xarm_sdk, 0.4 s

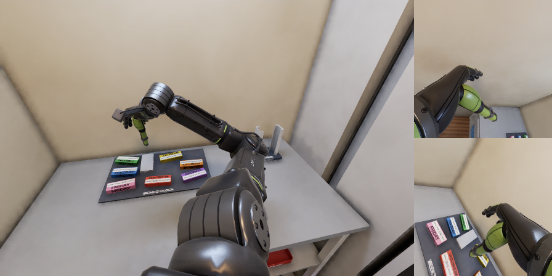R 383 -566 1040, 22 -13 -97, 83 -50 26, 96, tips 15 -9 124, 23 101 125, 6 103 125, -10 40 66, -22 39 59. L 433 45 1471, 43 -68 -59, -80 -59 10, 96, tips 15 12 123, 21 -106 124, 4 -106 125, -13 -107 122, -28 -104 102. Base. Head -79 33. Camera 38 -89 1373, 16 -82 -55, -98 -19 0
right.set_servo_cartesian([383.4, -566.0, 1040.2, 165.1, -0.3, 59.1])
right.set_gripper_position(849)
right.move_thumb(15.2, -9.2, 123.8)
right.move_index(23.2, 100.6, 125.4)
right.move_middle(5.9, 102.8, 125.4)
right.move_ring(-9.7, 40.0, 66.0)
right.move_little(-21.6, 38.6, 59.3)
left.set_servo_cartesian([433.2, 44.6, 1470.9, 170.7, -53.3, -46.1])
left.set_gripper_position(850)
left.move_thumb(15.0, 12.0, 123.1)
left.move_index(21.1, -105.7, 124.2)
left.move_middle(4.0, -106.2, 125.3)
left.move_ring(-12.6, -106.9, 121.5)
left.move_little(-28.1, -104.4, 102.2)
base.move(0.0, 0.0, 0.0)
head.move(-79.0, 33.4)

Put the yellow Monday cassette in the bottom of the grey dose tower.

right.set_servo_cartesian([373.4, -633.1, 1001.0, 168.2, -1.2, 45.4])
right.set_gripper_position(527)
right.move_thumb(15.1, 10.6, 124.4)
right.move_index(24.2, 85.3, 125.4)
right.move_middle(5.9, 84.5, 125.3)
right.move_ring(-9.8, 40.0, 66.0)
right.move_little(-21.5, 38.6, 59.2)
left.set_servo_cartesian([433.3, 44.3, 1470.9, 170.6, -53.3, -46.1])
head.move(-78.9, 33.4)
